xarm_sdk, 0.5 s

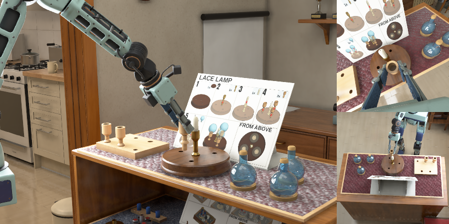R 640 -28 168, 59 4 -81, 6 -100 0, 34. Camera -153 -1380 546, 47 86 -21, 87 -48 -2
arm.set_servo_cartesian([640.4, -27.7, 167.9, -179.7, -36.0, 3.2])
arm.set_gripper_position(210)

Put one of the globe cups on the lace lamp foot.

arm.set_servo_cartesian([651.1, -47.5, 148.3, -180.3, -36.1, 1.9])
arm.set_gripper_position(146)
